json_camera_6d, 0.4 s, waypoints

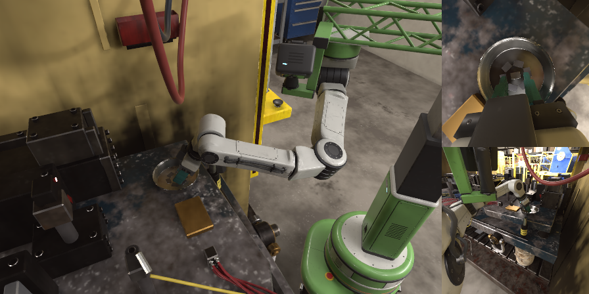R -131 90 940, -48 60 64, 20 -64 74, 36. Camera 859, -1 -76 -65
{"arm": {"position": [-0.131, 0.090, 0.940], "rotation": [-0.857, -0.482, -0.185, 0.200, -0.640, 0.742], "gripper": 0.036}}

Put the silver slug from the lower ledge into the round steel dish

{"arm": {"position": [-0.118, 0.054, 0.919], "rotation": [-0.829, -0.473, -0.300, 0.091, -0.643, 0.760], "gripper": 0.050}}
